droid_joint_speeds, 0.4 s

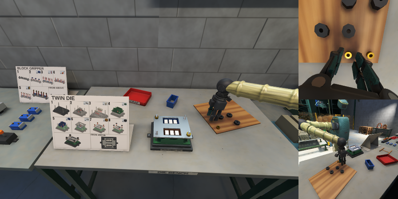R joints 106 62 62 100 -85 -75 -52, 735 -428 50, 0 0 -100, -100 4 0, 36. Torso joints 639. Base. Camera 137 -3 660, 79 -1 -62, -1 -100 0

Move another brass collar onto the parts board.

[0.15, -0.09, 0.11, 0.17, 0.10, -0.19, 0.25, 0.68, -0.002, 0.000, 0.000, 0.000]
